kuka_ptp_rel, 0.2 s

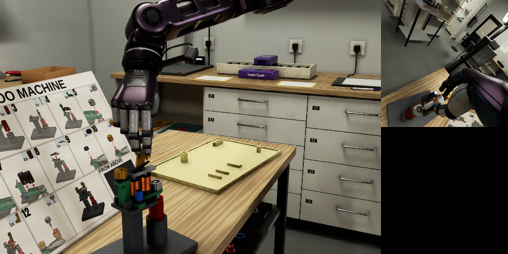R joints 71 7 -85 39 110 -55 -63, 596 36 197, 0 0 -100, 16 99 0, 25, tips 13 21 104, 20 58 105, 5 59 105, -8 33 56, -18 33 50. Torso joints 891. Base. Camera 551 677 402, -4 -96 -27, -100 4 0

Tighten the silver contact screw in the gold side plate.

PTP_REL {A1 0.02, A2 -0.24, A3 -0.02, A4 -0.37, A5 0.05, A6 -0.06, A7 -0.12}
GRIP(15.2)
SET_thumb({thumb_x 0.1, thumb_y 6.2, thumb_z 0.0})
SET_index({index_x 0.0, index_y -5.5, index_z 0.0})
SET_middle({middle_x 0.0, middle_y -5.5, middle_z 0.0})
